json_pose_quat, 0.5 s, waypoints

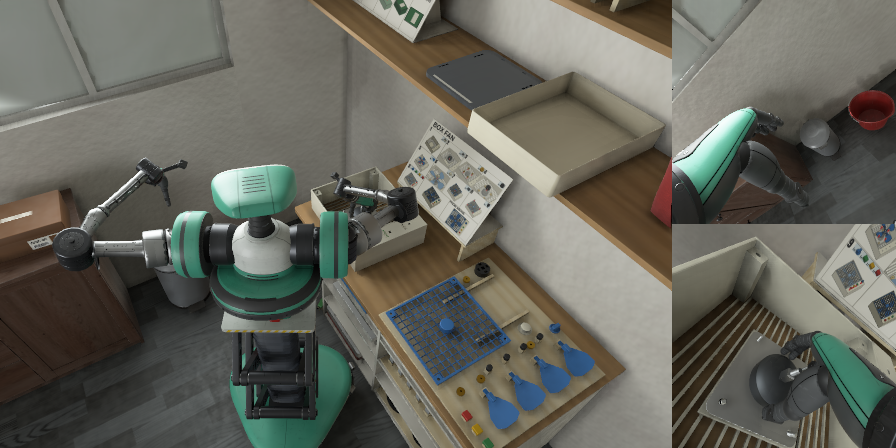R 530 -309 829, 2 2 -100, 46 -89 -1, 81, tips 15 -1 124, 24 95 126, 6 95 125, -10 40 66, -22 39 60. L 366 405 1095, 0 0 -100, -91 -42 0, 96, tips 15 12 123, 21 -106 124, 4 -106 125, -13 -107 122, -28 -104 102. Base. Camera -839 -221 2271, 67 1 -74, 1 -100 -1
{"right": {"position": [0.530, -0.309, 0.829], "rotation": [0.005, -0.971, -0.238, -0.009], "gripper": 0.081, "thumb": [0.015, -0.001, 0.124], "index": [0.024, 0.095, 0.126], "middle": [0.006, 0.095, 0.125], "ring": [-0.010, 0.040, 0.066], "little": [-0.022, 0.039, 0.060]}, "left": {"position": [0.366, 0.405, 1.095], "rotation": [0.001, -0.844, 0.536, 0.000], "gripper": 0.096, "thumb": [0.015, 0.012, 0.123], "index": [0.021, -0.106, 0.124], "middle": [0.004, -0.106, 0.125], "ring": [-0.013, -0.107, 0.122], "little": [-0.028, -0.104, 0.102]}, "base": [0.000, 0.000, 0.000]}

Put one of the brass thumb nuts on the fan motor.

{"right": {"position": [0.506, -0.330, 0.920], "rotation": [0.001, -0.977, -0.215, -0.009], "gripper": 0.076, "thumb": [0.015, 0.002, 0.125], "index": [0.024, 0.094, 0.126], "middle": [0.006, 0.093, 0.125]}, "left": {"position": [0.365, 0.405, 1.096]}}
